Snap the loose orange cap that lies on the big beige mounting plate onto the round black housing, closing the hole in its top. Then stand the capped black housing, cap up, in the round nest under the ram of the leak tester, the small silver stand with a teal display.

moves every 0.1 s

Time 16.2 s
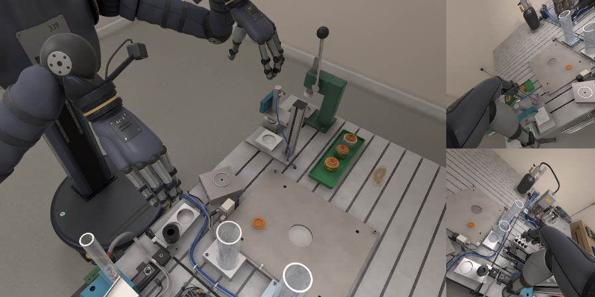C550 R471613331500600500578500437096t515488623i521606624m504606625r487607622l472604602e390610321 L518611412500600500422500562096t515512623i521394624m504394625r487393622l472396602e497623479

hold
Lm500502500
Li498500500m500519499r500511501l500502501
Li496500500m500544485r500542494l502524507
Li495500500m501556462r502564467l506554496
Li496500500m502543456r503553448l507562468
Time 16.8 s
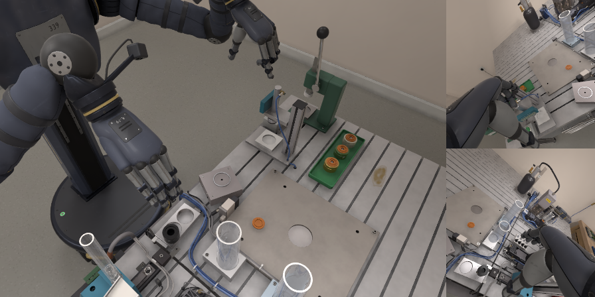C550 R471613331500600500578500438096t515488623i521606624m504606625r487607622l472604602e390610321 L518611412500600500422500562076t515512623i517395624m505446601r488448605l475435606e497623479

Lm502520467r502525452l504540454
Lm501505486l502514464
Lm501502493
Lt500499500i500503501m500500495r500500497l501499493
R496499498e495497496 L500502496t500491501i500514501e500499501
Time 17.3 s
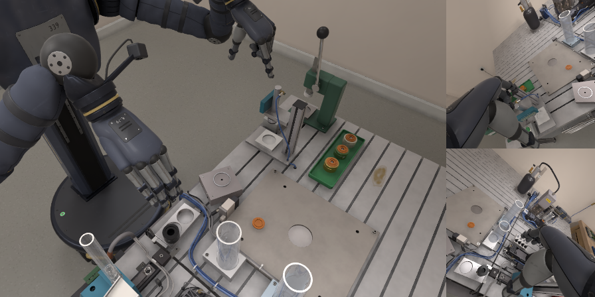C550 R471613331500600500578500438096t515488623i521606624m504606625r487607622l472604602e390610321 L518611412500600500422500562070t515511623i515396624m506457575r490460566l479461561e497623479

R490499494e487493491 L500505489500501500500t500488501i500516499e502494504
R482498488e476488485 L501510480500503500500t500486500i500514496e502493502
R475497483e469488483 L501516470500505500500t500488494i500512485e502492498
R470496481e467493485 L501520461500505500500t500487487i501512484e502493491
R469496481 L502523455499506500500t501488484i501509488e501496483
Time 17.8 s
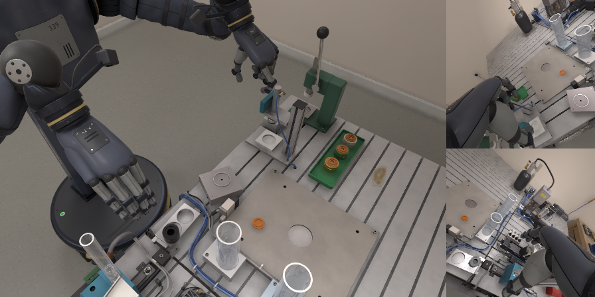C550 R459611324500600500578500437096t515488623i521606624m504606625r487607622l472604602e378606314 L519618397500600501426499568035t516490616i516422610m506457574r490460566l479461559e498619477

R469496480 L503525453499506500500t500492489i500503495e497505474
R469497480 L503526452499506499500t500494493i500501499e495507469
R469497480 L502526452499506499500t500496498i500503499
R469496480 L502525453499507499500t500498499i500501500
R469495481 L502528455499506500500
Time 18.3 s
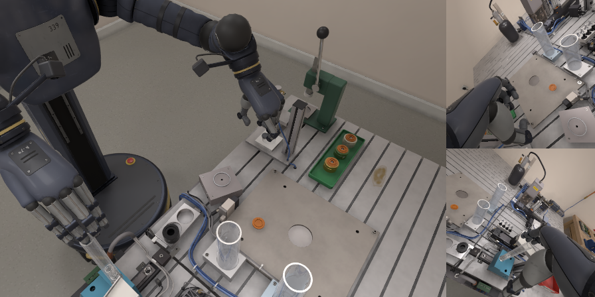C550 R443609313500600500578500437096t515488623i521606624m504606625r487607622l472604602e361607309 L521632372500600500435500576026t516482607i516425607m506457574r490460566l479461559e495622462

R470496481 L502532457500505500500t500500499i500499500
R470497481 L502537461500504499500i500499500
R470497481 L502541465499503499500
R475497484 L501546471
R482497489 L501549476499501500500
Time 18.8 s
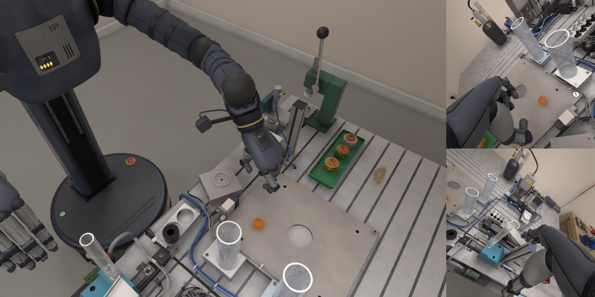C550 R428608303500600500578500438096t515488623i521606624m504606625r487607622l472604602e345607308 L522653353500600501439499579026t516482606i516424607m506457574r490460566l479461559e489627448

R490498494 L502547480
L502542483
R500500500 L501532487
L500523491
L500512496
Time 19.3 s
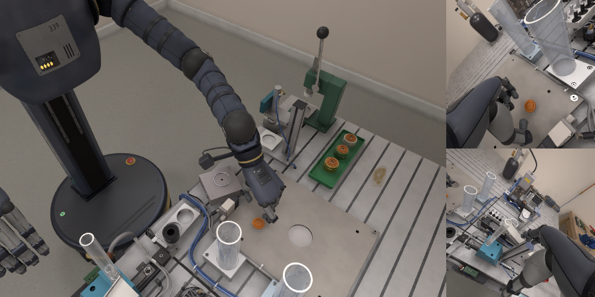C550 R426607302500600500578500438096t515488623i521606624m504606625r487607622l472604602e343607308 L523671346499600500439499580026t516482606i516424607m506457574r490460566l479461559e483632441

L499504498
hold
L500500500
hold
L501503499
L503508497
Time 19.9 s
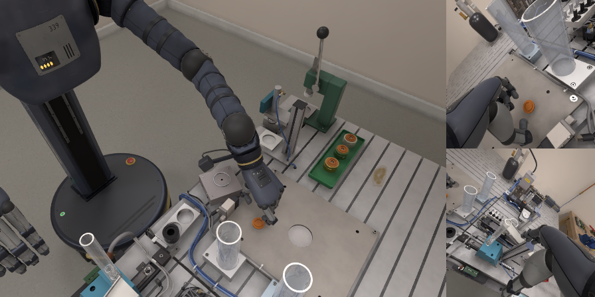C550 R426607302500600500578500438096t515488623i521606624m504606625r487607622l472604602e343607308 L523672346500600500439500579026t516482606i516424607m506457574r490460566l479461559e483632441

L505514494
L507519492
L506519493
L504517497
L501513499
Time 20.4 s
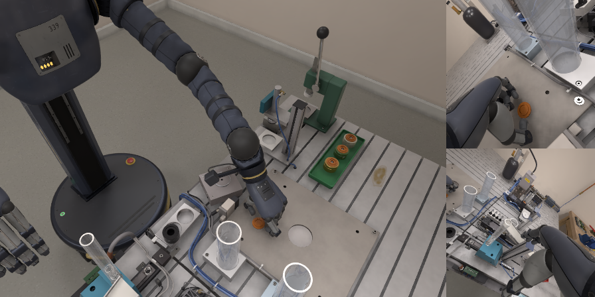C550 R426607302500600500578500438096t515488623i521606624m504606625r487607622l472604602e343607309 L526680343499600500439499580026t516482606i516424607m506457574r490460566l479461559e480632436

L500510500
L500505500
hold
hold
L499503501i500500501
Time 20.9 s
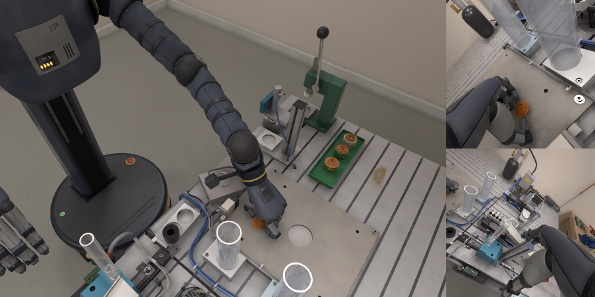C550 R426607302500600500578500438096t515488623i521606624m504606625r487607622l472604602e343607309 L526682342500600500439500579026t516482606i516425607m506457574r490460566l479461559e479633435

L499501501t501496500i501504501
L498499501
L498499501i501505500
L499499501t500498500i500505500
Lt500498500i500505500
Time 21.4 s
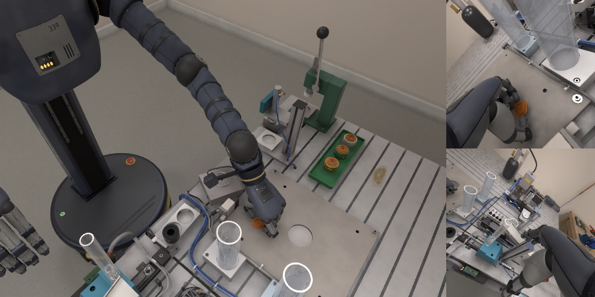C550 R426607302500600500578500438096t515488623i521606624m504606625r487607622l472604602e343607308 L525682343500600500439500579019t517478606i517431608m506457574r490460566l479461559e479633436

Lt500502500i500505500
Lt500504500i501505500
Li501505500
Li500505500
L500499500i500505500
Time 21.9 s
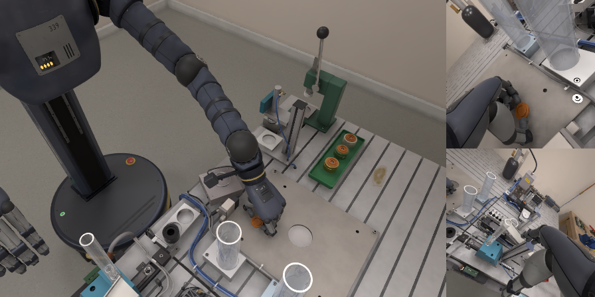C550 R426607302500600500578500438096t515488623i521606624m504606625r487607622l472604602e343607308 L525682343500600500439500579019t517481606i518437608m506457574r490460566l479461559e479633436

L500496500i500505500
L500493500t499499500i500501499
L500488500t500496499i501502498m500500498r500500498l500500499
L500484500t500494499i501503497m500500497r500500497l500500497
L500485501i501504498m500500497l501500497e505493503
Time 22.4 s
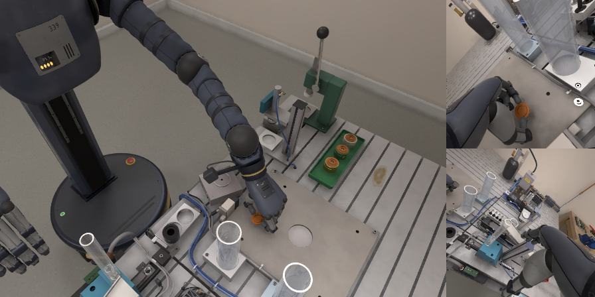C550 R426607302500600500578500438096t515488623i521606624m504606625r487607622l472604602e343607309 L525676343500600500439500579016t517479607i518438608m506457572r490460564l478461558e480632436

L500489501i500506498m500500497r500500497
L500495500m500500497r500500497l501499498
Li501506498m500500497l500500498
Lm500500497r500500497l500500498
Lm500500497r500499497l500500498
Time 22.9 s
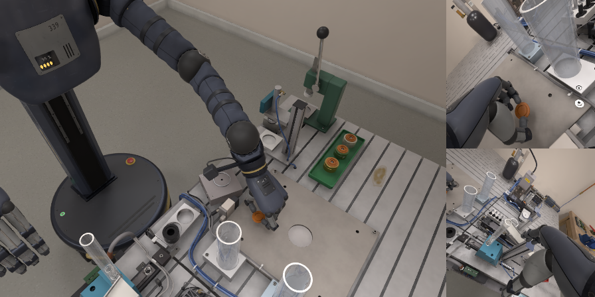C550 R426607302500600500578500438096t515488623i521606624m504606625r487607622l472604602e343606309 L525675343500600500439500579016t517478607i518438608m506457567r490460560l479460554e481630437

L499498501
L495493501m500500497r500499498l500499498
L490487502
L481479503
L473473503500499501500m500499499r500499499l500499499
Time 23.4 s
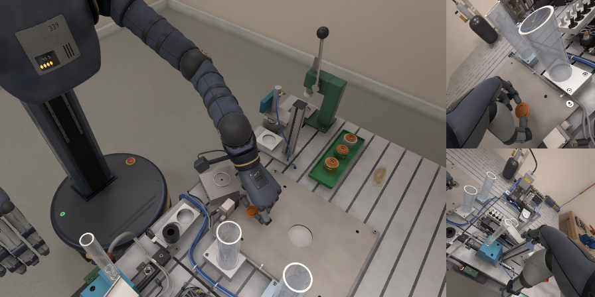C550 R426607302500600500578500438096t515488623i521606624m504606625r487607622l472604602e343606309 L519668344500600500439500579016t517478607i518438608m506456564r490459557l478459552e482631439

L462473500500496504500
L454478498499494507500
L449486494499492509500m500499499r500499499
L448491492500492509500
L447497487500493508500e487505485
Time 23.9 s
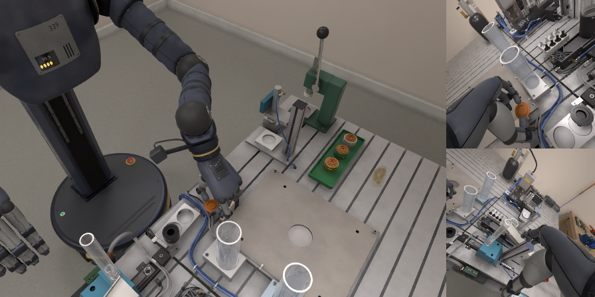C550 R426607302500600500578500438096t515488623i521606624m504606625r487607622l472604602e343606309 L494659341487599497430493571017t517478607i518438608m506455563r490458556l478458551e480634437

L449502484500495506500
L455506482
L461509483
L473508487
L483505491e494498493
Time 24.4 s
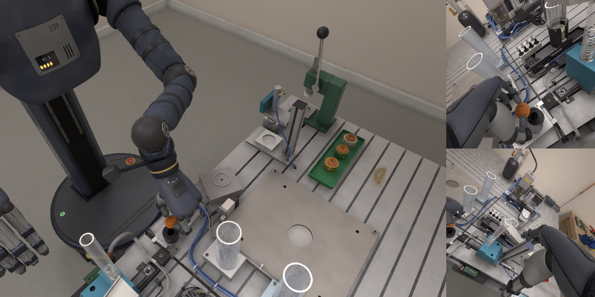C550 R426607302500600500578500438096t515488623i521606624m504606625r487607622l472604602e343607308 L474662332484599497428490569017t517478607i518438608m506455562r490458556l478458551e471636429

L493502496e501495498
hold
L500500500
hold
L499500500
L499505501
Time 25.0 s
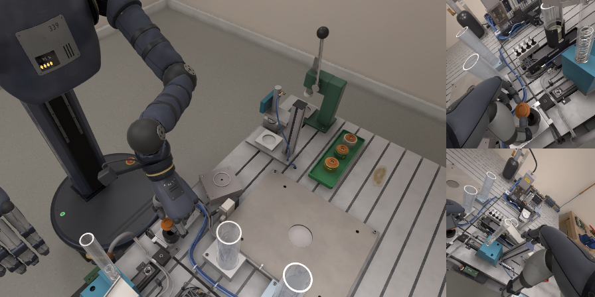C550 R426607302500600500578500438096t515488623i521606624m504606625r487607622l472604602e343606309 L472663331484599497428490569017t517478607i518438608m506455562r490458556l478458551e471635428

L500511502
L500517503
L499520503
L499517502
L500512502t500497497i500505498
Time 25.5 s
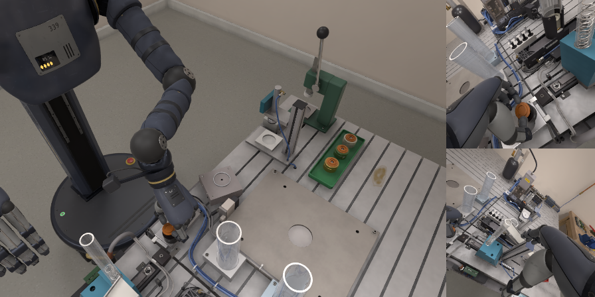C550 R426607302500600500578500438096t515488623i521606624m504606625r487607622l472604602e343606308 L472671333484599497429490569017t517478607i518438608m506455562r490458556l478458551e470639430

L500506501
hold
hold
hold
L500503501
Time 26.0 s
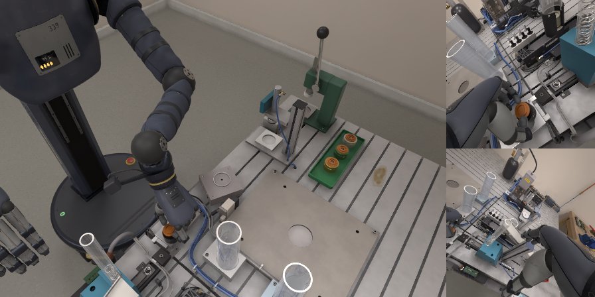C550 R426607302500600500578500438096t515488623i521606624m504606625r487607622l472604602e343606308 L472673333484599497428490569017t517478607i518437608m506455562r490458556l478458551e470640431

L501506501
L501507501
L500505500
L500503500
hold
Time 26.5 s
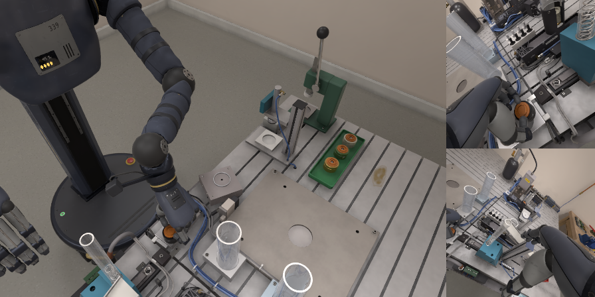C550 R426607302500600500578500438096t515488623i521606624m504606625r487607622l472604602e343606308 L472675333484599497428491569017t517478607i518437608m506455562r490458556l478458551e470641431

hold
Lt500498499i501504499
Lt500499500i500501500
Lt500501500i500499500
Lt500503500i500498500
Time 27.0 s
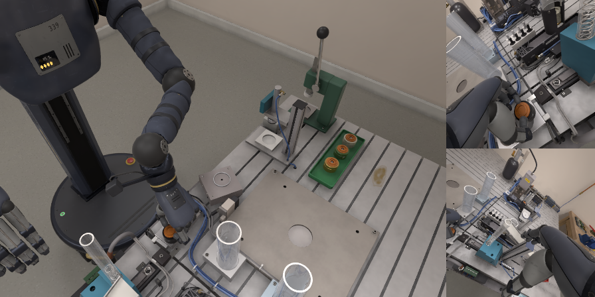C550 R426607302500600500578500438096t515488623i521606624m504606625r487607622l472604602e343606309 L472675333484599497428491569018t517479607i518437608m506455562r490458556l478458551e470641431

Lt499504500i500496500
Li499496501
Lt500499500i499496501
Lt501496500i499497501
Li499497501
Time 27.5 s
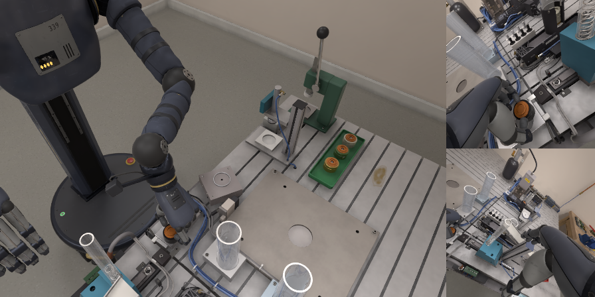C550 R426607302500600500578500438096t515488623i521606624m504606625r487607622l472604602e343606308 L472675333484599497428491569020t517479607i517434607m506455562r490458556l478458551e470641431

L500499500500500499500i499497501
L500497500500500498500
L499496500501500496500t500500499
L498495500501500493500i500497500m500501502r500501502l500500501
L498494500502500491500m500501507r500501504
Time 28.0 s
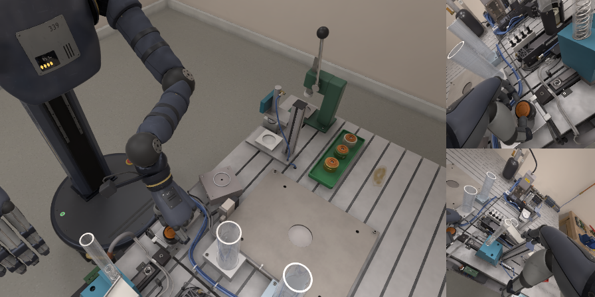C550 R426607302500600500578500438096t515488623i521606624m504606625r487607622l472604602e343606308 L472673333491600498428495569020t517478606i517430608m506455563r490458557l478458552e470640430

L499495500502500492500m500502507l501503504
L499496500501500494500m500501507r500501506l500501503
L499497500501500496500m500500505l501502506
Lm500500504r500501505
L500500500500500499500r500500502l501501504
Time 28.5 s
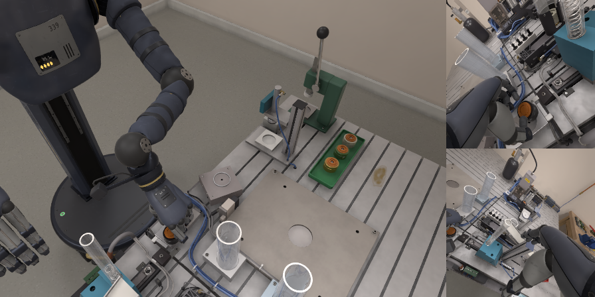C550 R426607302500600500578500438096t515488623i521606624m504606625r487607622l472604602e343606308 L472672333500600500428500569020t517478606i517429608m506457573r490460564l479461558e469639429

Lr500500502
Lm500500501
Lt500496500i500505499
Lt500495500
Li501505500
Lt500497500i501505500
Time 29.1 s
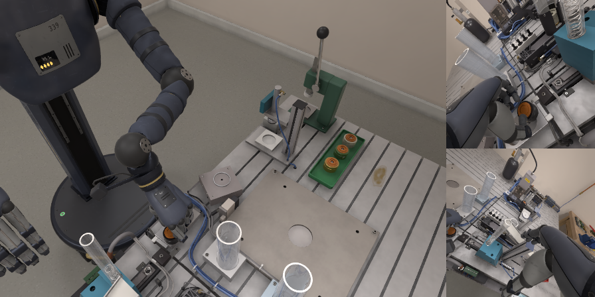C550 R426607302500600500578500438096t515488623i521606624m504606625r487607622l472604602e343606308 L472672333500600500428500569014t517474606i517433608m506457574r490460566l479461560e469639429

Li501505500
Lt500498500i500505500
Lt500497500i500505500
Lt500496500i500505500
Lt500496500i500505500
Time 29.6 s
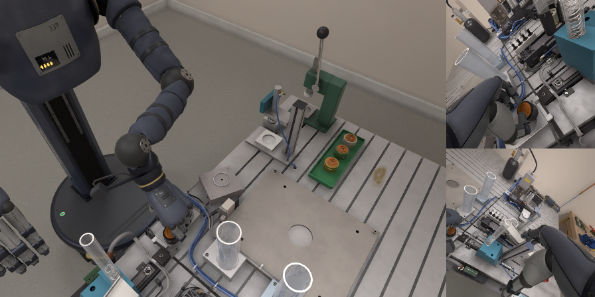C550 R426607302500600500578500438096t515488623i521606624m504606625r487607622l472604602e343606308 L472672333500600500428500569006t517470606i518440608m506457574r490460566l479461560e469639429

Lt500496500i500505500
Lt500497500i500505500
Lt500497500i501505500
Lt500497500i500505500
Lt500496500i500503499
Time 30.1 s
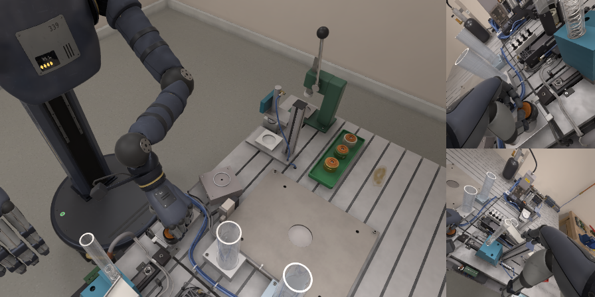C550 R426607302500600500578500438096t515488623i521606624m504606625r487607622l472604602e343606308 L472672333500600500428500569000t517465607i519447608m506457574r490460566l479461560e469639429

Lt500496500i500502499
Lt500496500
L500500500t500496500
L502503500t500495500
L503507500t500498499i500502499
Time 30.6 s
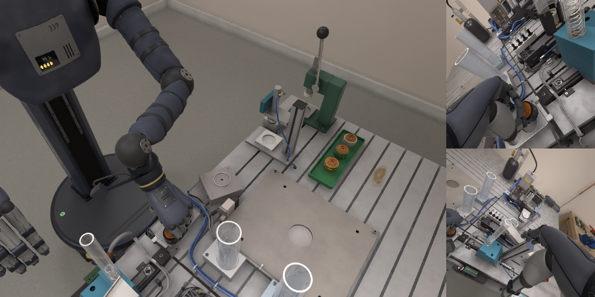C550 R426607302500600500578500438096t515488623i521606624m504606625r487607622l472604602e343606308 L472672333500600500428500569000t517460607i519448608m506457574r490460566l479461560e469639429

L502509501t501493496i501508496m500500498r500500498l500499498
L501510500t502488491i503513491m500500497r500500497l500500497
L500512501t503484489i504516489m500500497l501500497
L500515501m500500497r500500497l501500497
L500515501m500500497r500500497
